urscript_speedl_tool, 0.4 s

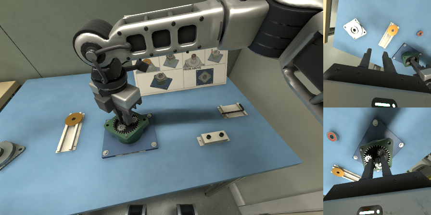R -107 302 226, 0 100 0, 86 0 -51, 22. L -367 170 198, 0 100 0, 90 0 43, 33. Base. Camera 396, 0 75 66, 100 0 0

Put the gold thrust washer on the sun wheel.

speedl(in_tool([0.002, 0.004, -0.061, 0.00, 0.00, 0.00]), a=5) # right
rq_move(205) # right
speedl(in_tool([0.031, 0.041, 0.089, 0.00, 0.00, 0.16]), a=5) # left
rq_move(123) # left
set_base([0.000, 0.000, 0.000])
